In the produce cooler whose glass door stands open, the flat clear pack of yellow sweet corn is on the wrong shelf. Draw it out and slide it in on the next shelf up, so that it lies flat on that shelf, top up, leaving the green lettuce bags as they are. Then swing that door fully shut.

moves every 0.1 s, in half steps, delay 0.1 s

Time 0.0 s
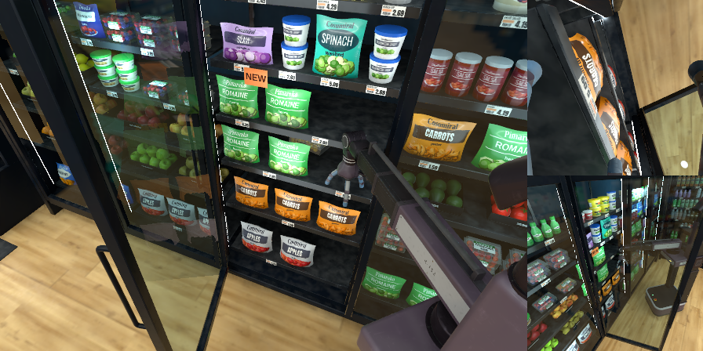C540 R582736514500600500407500464142t500418647i571541647m429541647e587675489

hold
R489500490502502499500
R472500473504504498500
R452500454506504495500
R439498441512506492500
R432496435516504488500
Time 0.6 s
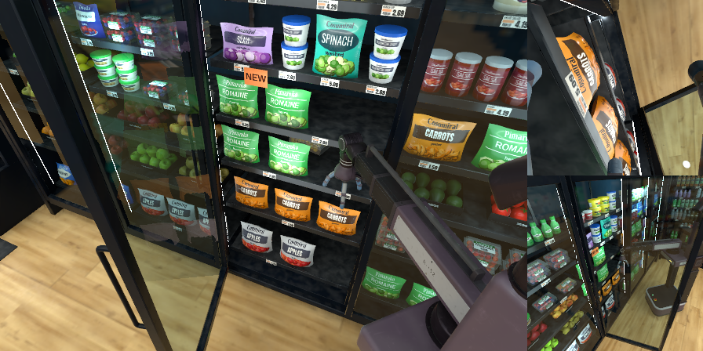C540 R576736508502600503406503466142t500418647i571541647m429541647e581675482

R431494438523504483500
R438490450528502476500
R452484465533498471500
R469476481533494467500
R484468494532492465500
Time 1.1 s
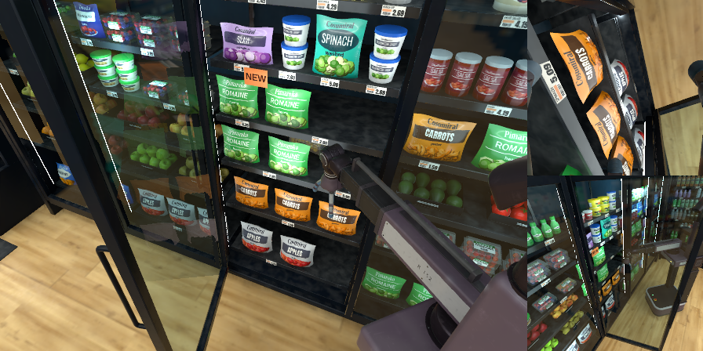C540 R566734500518596521408524469142t500418647i571541647m429541647e565675464

R495462504531490463500
R502456510531490463500
R507452514528490462500
R510448515528490460500
R512442516526490457500
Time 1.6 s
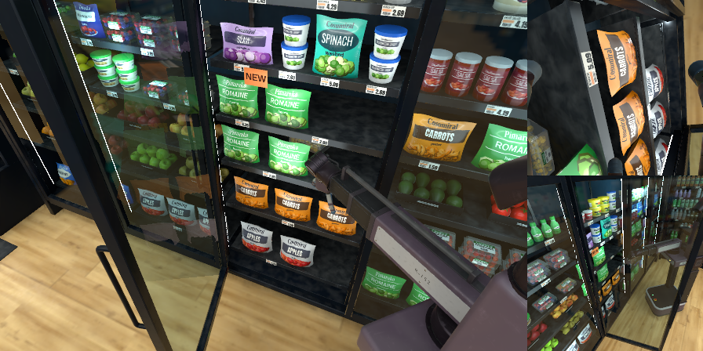C540 R567725502539582541420552471142t500418647i571541647m429541647e555675455

R514438515523490456500
R513434514523490456500
R512430512521490455500
R511426510521490455500
R509424509520492453500
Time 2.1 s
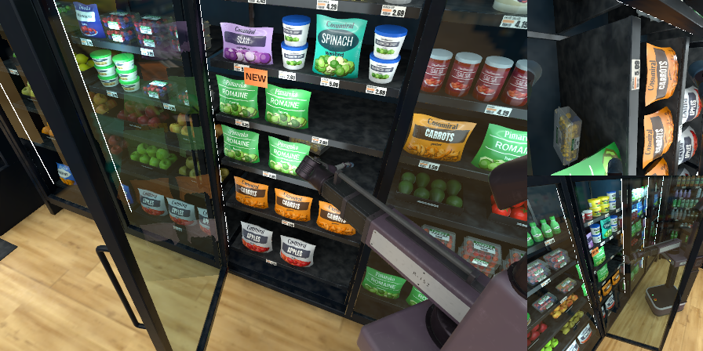C540 R570712505557561555441577476142t500418647i571541647m429541647e549675450

R508420507518492454500
R505418506517494452500
R502418504515494453500
R499420503513496454500
R497426499512498459500
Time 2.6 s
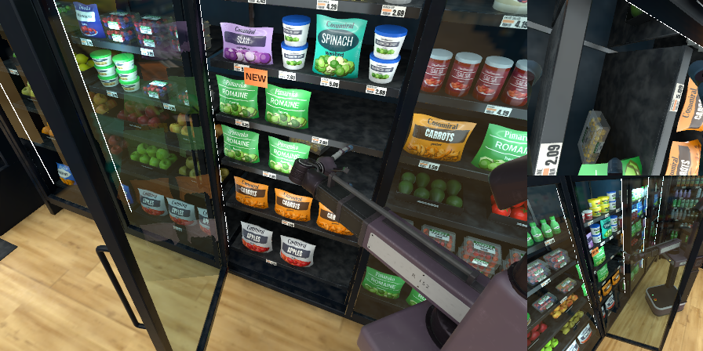C540 R571698506568537563466592482142t500418647i571541647m429541647e544675448

R495434498510498464500
R495450498508498474500
hold
hold
hold
